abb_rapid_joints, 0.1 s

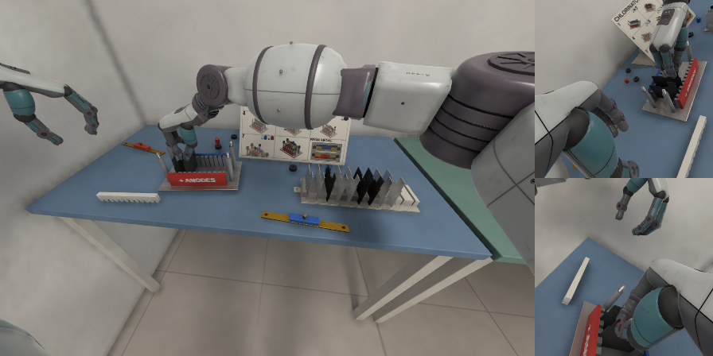R joints 135 -3 -94 84 109 -40 -16, 592 441 116, 0 19 -98, -13 97 19, 0, tips 21 50 152, 25 65 154, 9 56 78. L joints 21 66 62 110 88 -103 -12, 470 661 206, 0 0 -100, -97 26 0, 50, tips 22 -23 153, 30 -93 154, 6 -93 154. Torso joints 279. Camera 257 31 417, 71 28 -65, 37 -93 0
T_ROB_R: MoveAbsJ [134.6,-3.1,-93.7,84.4,109.5,-39.8,-16.4], vmax, fine, tool0;
T_ROB_R: g_MoveTo 0.0;
T_ROB_R: Set_thumb [21.4,50.1,152.0];
T_ROB_R: Set_index [25.5,64.9,154.2];
T_ROB_R: Set_middle [8.6,55.7,78.3];
T_ROB_L: MoveAbsJ [21.4,65.5,62.5,109.8,87.8,-103.4,-12.2], vmax, fine, tool0;
T_ROB_L: g_MoveTo 50.1;
T_ROB_L: Set_thumb [21.7,-22.7,153.1];
T_ROB_L: Set_index [29.6,-92.8,154.4];
T_ROB_L: Set_middle [6.0,-93.5,154.3];
Set_torso [278.9];

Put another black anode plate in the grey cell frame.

T_ROB_R: MoveAbsJ [133.1,-3.0,-92.7,84.7,107.2,-40.6,-15.6], vmax, fine, tool0;
T_ROB_R: Set_thumb [29.1,79.1,138.9];
T_ROB_R: Set_index [30.8,35.5,139.4];
T_ROB_R: Set_middle [8.6,55.7,78.2];
T_ROB_L: g_MoveTo 50.2;
T_ROB_L: Set_thumb [21.7,-22.5,153.4];
T_ROB_L: Set_index [29.6,-92.2,154.8];
T_ROB_L: Set_middle [5.9,-93.4,154.0];
